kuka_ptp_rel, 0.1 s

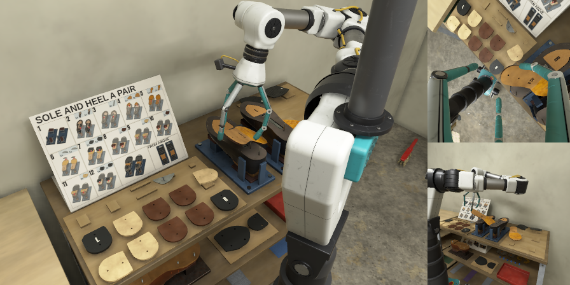R joints 79 76 -62 138 -79 87 -22, 311 -179 242, 10 26 -96, -8 -96 -26, 112, tips 0 -62 200, 54 31 200, -54 32 199. Torso joints 363. Base. Camera -67 510 823, 42 -66 -62, -84 -54 0

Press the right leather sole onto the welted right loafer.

PTP_REL {A1 -2.01, A2 6.87, A3 -1.77, A4 -0.72, A5 3.04, A6 -6.30, A7 -4.48}
GRIP(116.4)
